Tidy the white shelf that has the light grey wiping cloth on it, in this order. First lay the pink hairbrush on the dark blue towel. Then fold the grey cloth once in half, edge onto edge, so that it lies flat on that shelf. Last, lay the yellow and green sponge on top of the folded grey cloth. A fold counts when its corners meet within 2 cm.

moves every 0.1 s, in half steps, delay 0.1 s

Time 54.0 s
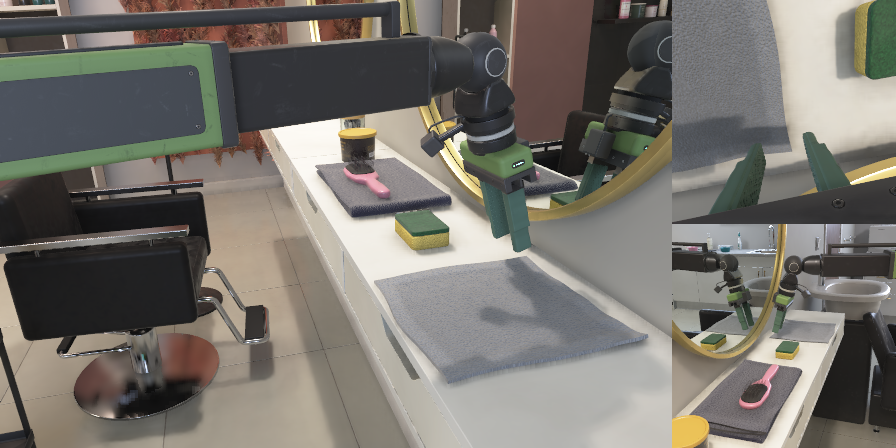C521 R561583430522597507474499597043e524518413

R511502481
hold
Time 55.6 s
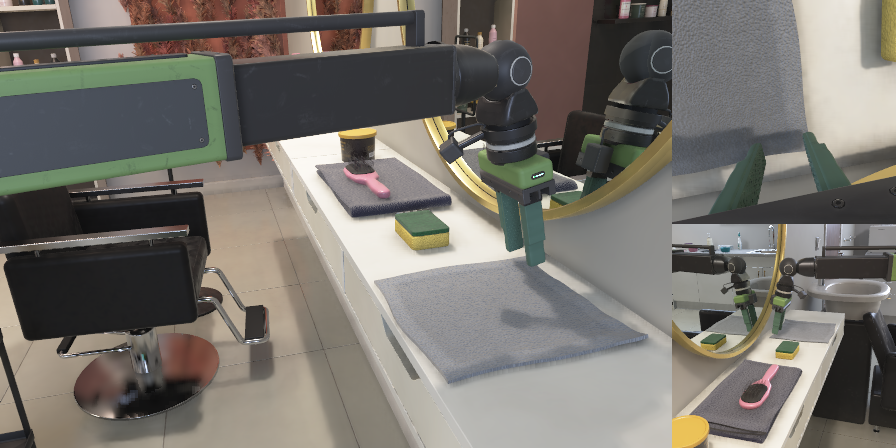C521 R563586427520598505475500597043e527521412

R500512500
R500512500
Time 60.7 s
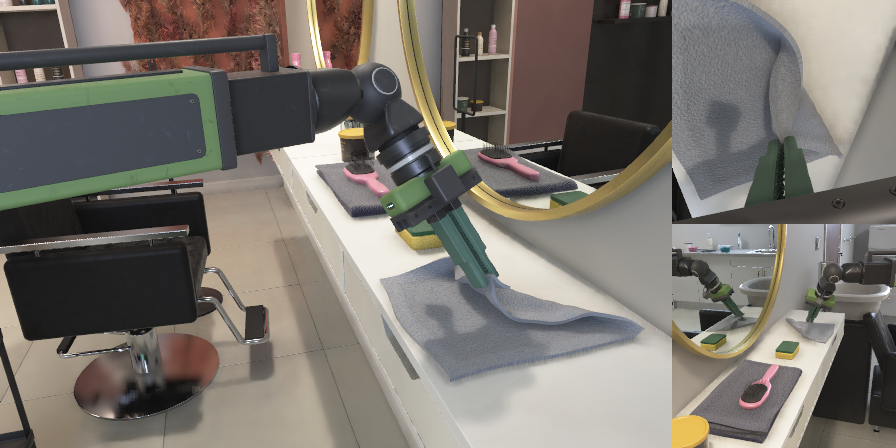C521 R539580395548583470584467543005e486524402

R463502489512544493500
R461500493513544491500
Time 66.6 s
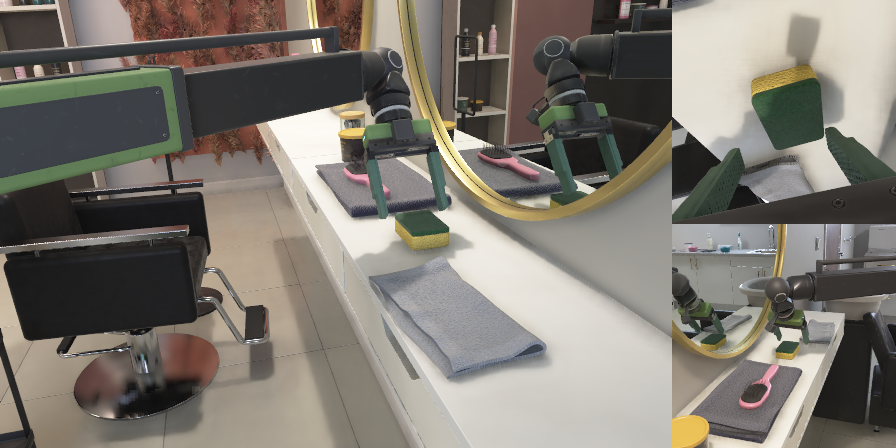C521 R528579460513581443598499521090e503525479

hold
R503502504502498501500
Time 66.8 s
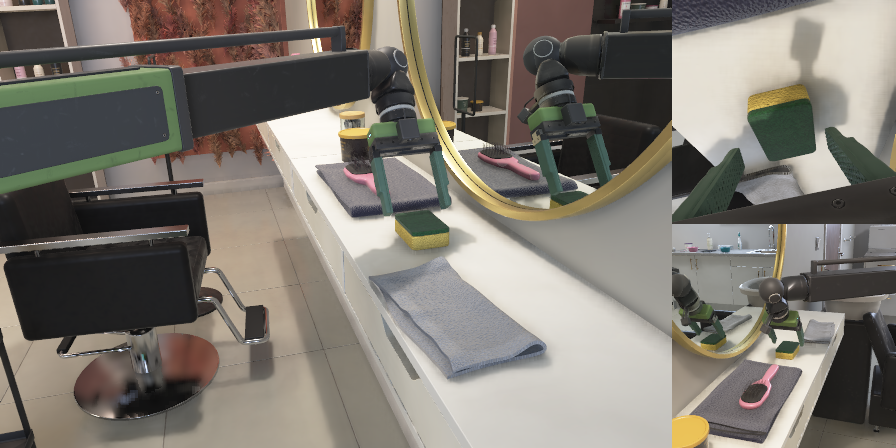C521 R529580462513582444597500522090e504525481

hold
hold
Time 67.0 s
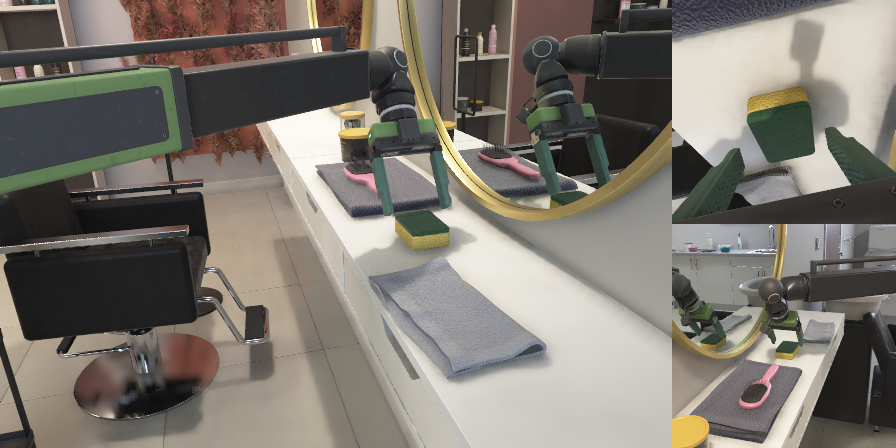C521 R529580462513582444597500523090e504525480

hold
R504518497514502502497
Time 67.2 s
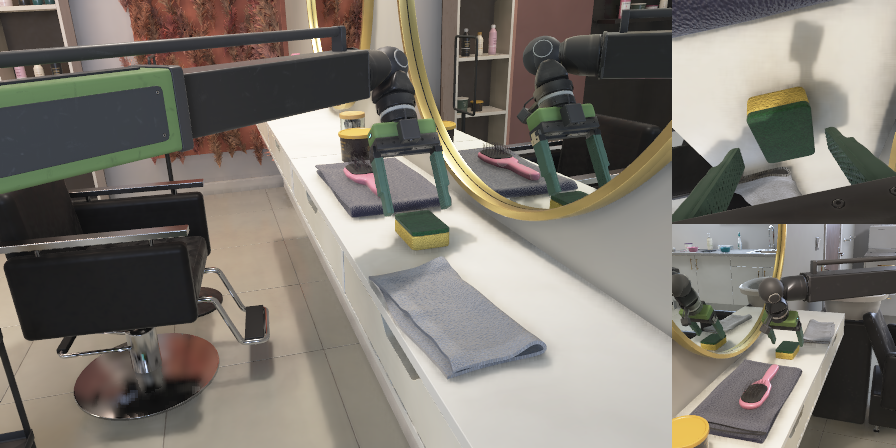C521 R529580462513582445597500523090e504525480

R507534494531502506480
R507546490540502508500
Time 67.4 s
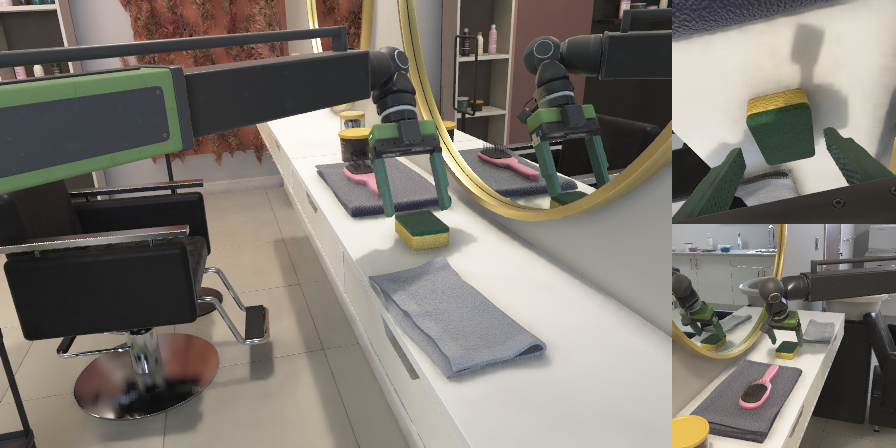C521 R530582462511586450597500522073e506525477

R504542491542500509500
R501530494531500506500
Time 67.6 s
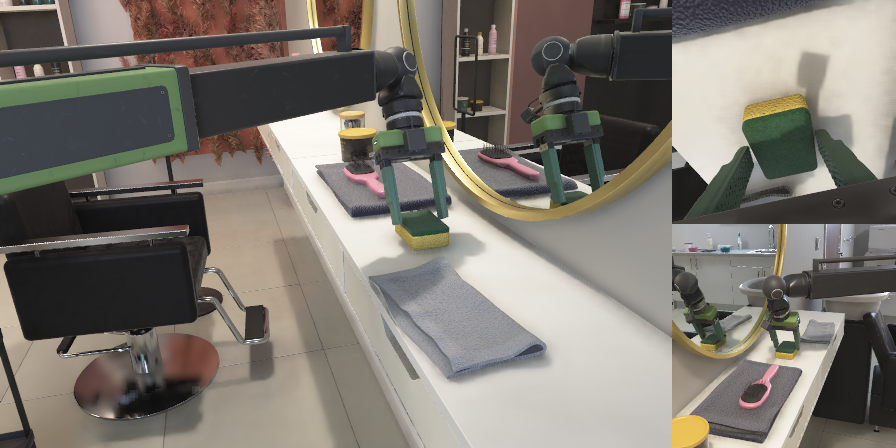C521 R530586461509592461598500522070e507524469

R501514498516500503500
hold
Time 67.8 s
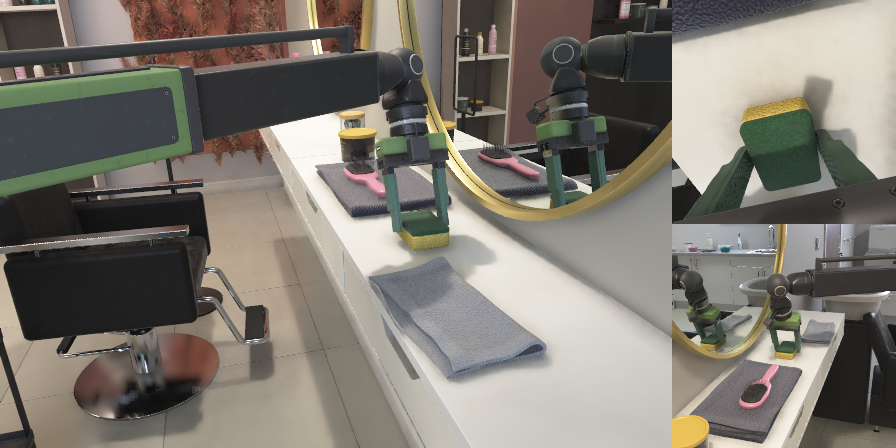C521 R530588460508594467598500522070e508524465

R500502500500500500482
R500500500500500500500
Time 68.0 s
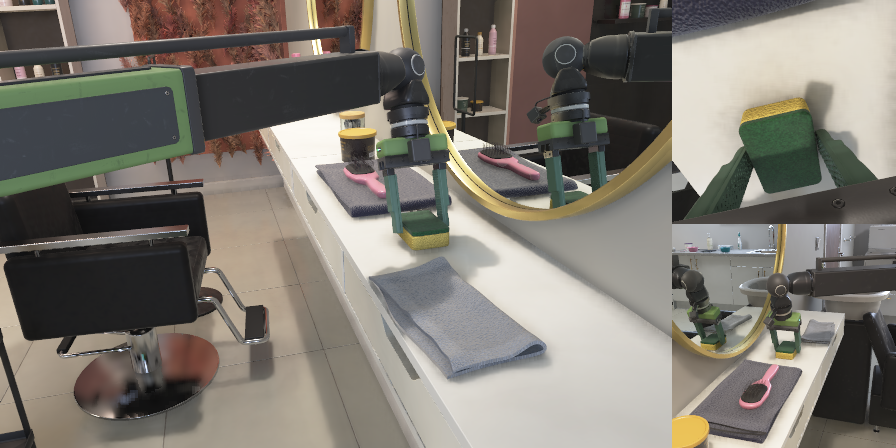C521 R530588461507594468598500522070e508524465

hold
hold
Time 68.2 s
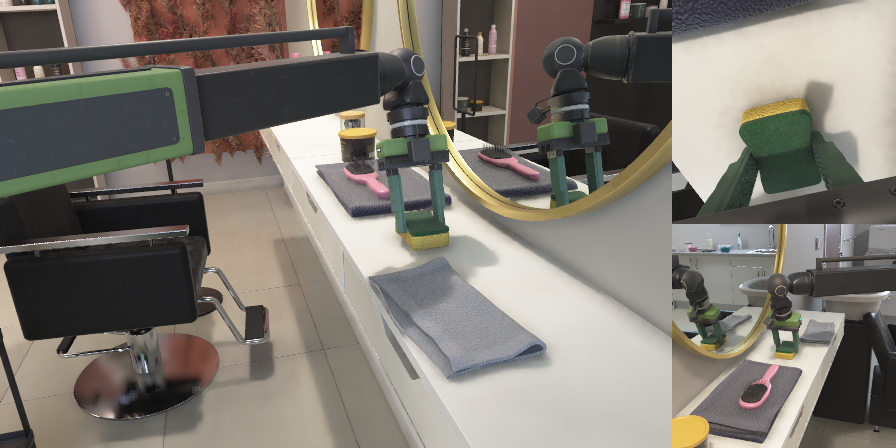C521 R530588460508594468598500522054e508525465

hold
hold
R500494496492500498500
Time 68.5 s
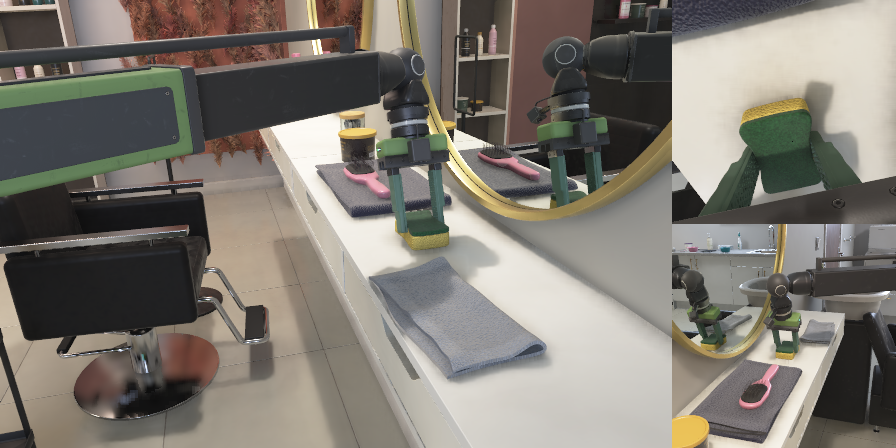C521 R530588461508594468598500522054e508524465

R500484491482500496500
R500472482469500494500
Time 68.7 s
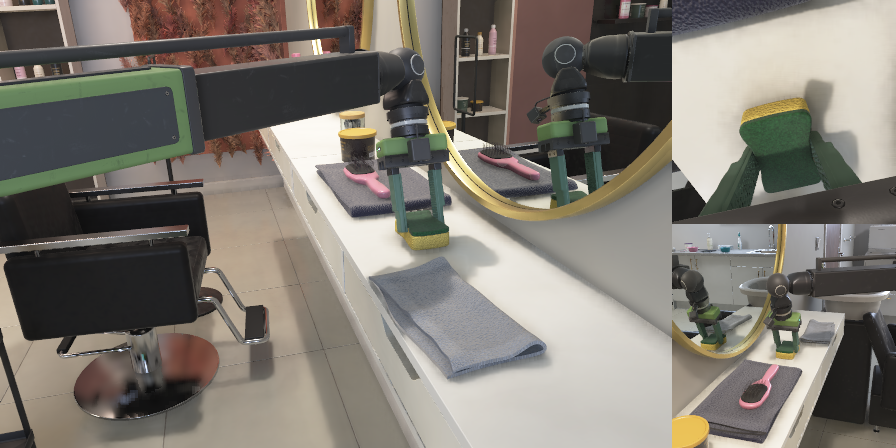C521 R530587460508594466598500522054e508524465

R498460471463500494500
R498452453458498491500
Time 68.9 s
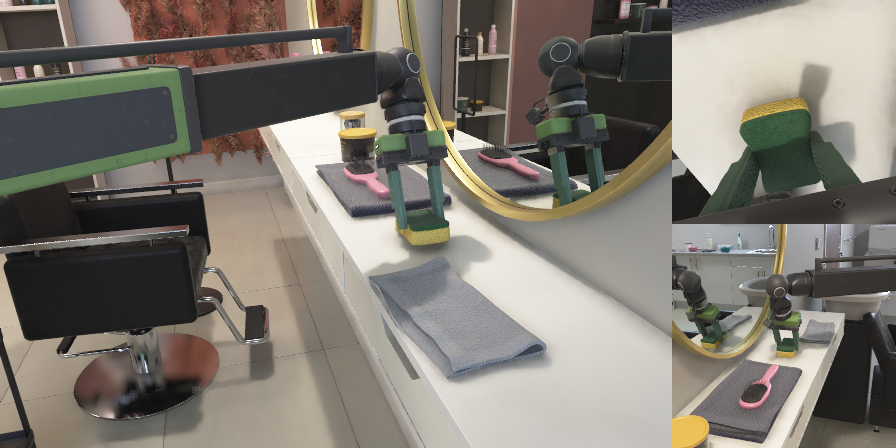C521 R530585459510590458598500522054e507524468

R495446436458498491500
R493450412464496492500
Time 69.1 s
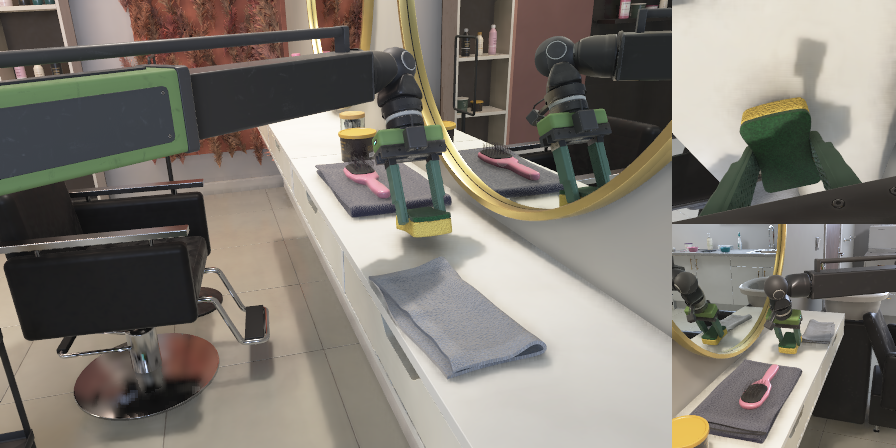C521 R530581455512584447597500523054e506524471

R493458393472496493500
R494472378
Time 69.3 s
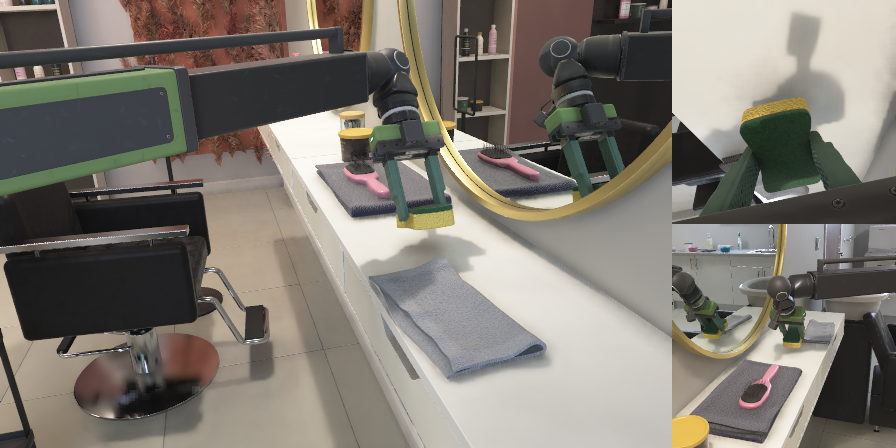C521 R530576445516576437597500524054e502525468

R492484372490496498500
R492492372
